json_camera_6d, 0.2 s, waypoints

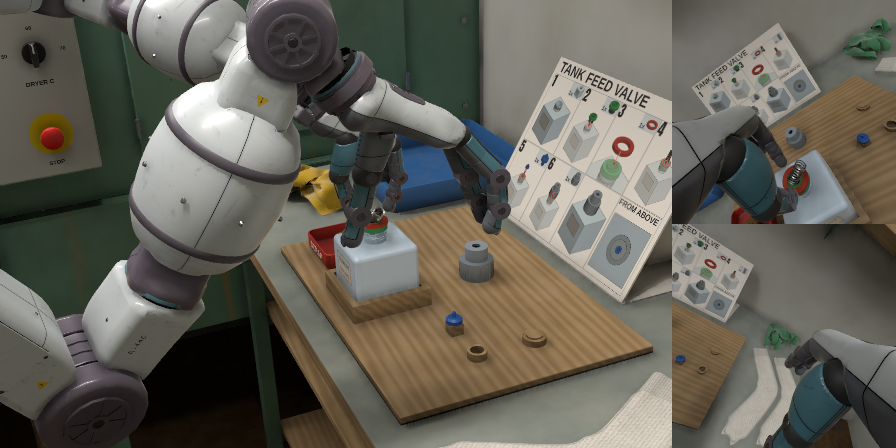R 87 -2 945, 8 90 42, 98 -15 13, 119, tips 21 -13 152, 30 130 154, 6 130 155. L 53 -31 1375, 8 90 43, -94 22 -27, 19, tips 21 -31 153, 22 -86 155, 9 -54 89. Base. Camera 732, -7 -90 -43
{"right": {"position": [0.087, -0.002, 0.945], "rotation": [-0.181, -0.406, 0.896, 0.980, -0.149, 0.131], "gripper": 0.119, "thumb": [0.021, -0.013, 0.152], "index": [0.030, 0.130, 0.154], "middle": [0.006, 0.130, 0.155]}, "left": {"position": [0.053, -0.031, 1.375], "rotation": [0.333, 0.381, -0.862, -0.939, 0.215, -0.267], "gripper": 0.019, "thumb": [0.021, -0.031, 0.153], "index": [0.022, -0.086, 0.155], "middle": [0.009, -0.054, 0.089]}, "base": [0.000, 0.000, 0.000]}

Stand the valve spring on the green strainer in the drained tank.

{"right": {"position": [0.087, -0.002, 0.945], "rotation": [-0.182, -0.406, 0.896, 0.980, -0.152, 0.130], "gripper": 0.119, "thumb": [0.021, -0.013, 0.152], "index": [0.030, 0.130, 0.154], "middle": [0.006, 0.130, 0.155]}, "left": {"position": [0.054, -0.030, 1.375], "rotation": [0.334, 0.389, -0.859, -0.939, 0.218, -0.266], "gripper": 0.019, "thumb": [0.021, -0.031, 0.153], "index": [0.022, -0.085, 0.154], "middle": [0.009, -0.054, 0.092]}, "base": [0.000, 0.000, 0.000]}
